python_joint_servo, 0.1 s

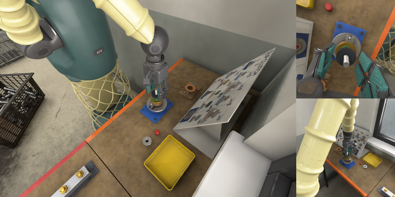R joints 149 0 30 116 -25 -39 -46, 602 21 137, 0 0 -100, -100 -4 0, 56. Torso joints 608. Base. Camera 874 -261 588, -47 40 -79, 71 70 -7
arm.servo_j([2.594, 0.003, 0.528, 2.033, -0.431, -0.672, -0.800])
arm.gripper.move(0.056)
torso.move(0.608)
base.move(0.000, 0.000, 0.000)

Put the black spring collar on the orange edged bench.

arm.servo_j([2.587, -0.003, 0.523, 2.036, -0.435, -0.659, -0.798])
